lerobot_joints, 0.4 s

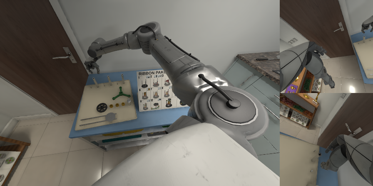R joints 88 39 -94 70 102 -36 -1, 816 -93 173, 0 0 -100, 69 72 0, 23, tips 14 24 134, 17 78 136, 7 47 80, -11 43 71. L joints 62 69 -19 125 75 -107 57, 583 315 464, 0 0 -100, -100 0 0, 104, tips 9 10 133, 25 -112 135, 7 -113 135, -11 -113 131. Torso joints 748. Base. Head -35 50. Camera 120 -42 642, 52 -37 -77, -57 -82 0
{"right_j1.pos": 87.8, "right_j2.pos": 38.7, "right_j3.pos": -93.6, "right_j4.pos": 69.6, "right_j5.pos": 102.3, "right_j6.pos": -35.5, "right_j7.pos": -1.0, "right_grip.pos": 22, "right_thumb_x.pos": 14.1, "right_thumb_y.pos": 23.6, "right_thumb_z.pos": 134.0, "right_index_x.pos": 16.5, "right_index_y.pos": 78.1, "right_index_z.pos": 135.7, "right_middle_x.pos": 7.0, "right_middle_y.pos": 47.3, "right_middle_z.pos": 80.2, "right_ring_x.pos": -10.6, "right_ring_y.pos": 43.1, "right_ring_z.pos": 70.9, "left_j1.pos": 61.7, "left_j2.pos": 69.3, "left_j3.pos": -18.5, "left_j4.pos": 124.5, "left_j5.pos": 75.1, "left_j6.pos": -106.5, "left_j7.pos": 57.0, "left_grip.pos": 100, "left_thumb_x.pos": 8.8, "left_thumb_y.pos": 9.9, "left_thumb_z.pos": 133.1, "left_index_x.pos": 24.9, "left_index_y.pos": -112.5, "left_index_z.pos": 134.8, "left_middle_x.pos": 6.5, "left_middle_y.pos": -112.6, "left_middle_z.pos": 135.3, "left_ring_x.pos": -11.3, "left_ring_y.pos": -113.2, "left_ring_z.pos": 131.3, "t1.pos": 748.3, "forward.pos": 0.0, "left.pos": 0.0, "turn_left.pos": 0.0, "pan.pos": -35.0, "tilt.pos": 50.4}

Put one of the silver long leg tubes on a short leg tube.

{"right_j1.pos": 87.0, "right_j2.pos": 32.6, "right_j3.pos": -94.3, "right_j4.pos": 62.4, "right_j5.pos": 102.5, "right_j6.pos": -34.4, "right_j7.pos": -1.2, "right_grip.pos": 22, "right_thumb_x.pos": 13.9, "right_thumb_y.pos": 23.3, "right_thumb_z.pos": 133.9, "right_index_x.pos": 16.4, "right_index_y.pos": 78.1, "right_index_z.pos": 135.7, "right_middle_x.pos": 7.0, "right_middle_y.pos": 47.4, "right_middle_z.pos": 80.3, "right_ring_x.pos": -10.6, "right_ring_y.pos": 43.1, "right_ring_z.pos": 70.9, "left_j1.pos": 62.1, "left_j2.pos": 69.2, "left_j3.pos": -18.5, "left_j4.pos": 124.4, "left_j5.pos": 75.4, "left_j6.pos": -106.8, "left_j7.pos": 57.0, "left_grip.pos": 100, "left_thumb_x.pos": 8.8, "left_thumb_y.pos": 9.9, "left_thumb_z.pos": 133.1, "left_index_x.pos": 24.9, "left_index_y.pos": -112.5, "left_index_z.pos": 134.8, "left_middle_x.pos": 6.5, "left_middle_y.pos": -112.6, "left_middle_z.pos": 135.3, "left_ring_x.pos": -11.3, "left_ring_y.pos": -113.2, "left_ring_z.pos": 131.3, "t1.pos": 745.6, "forward.pos": 0.0, "left.pos": 0.0, "turn_left.pos": 0.0, "pan.pos": -34.9, "tilt.pos": 50.4}
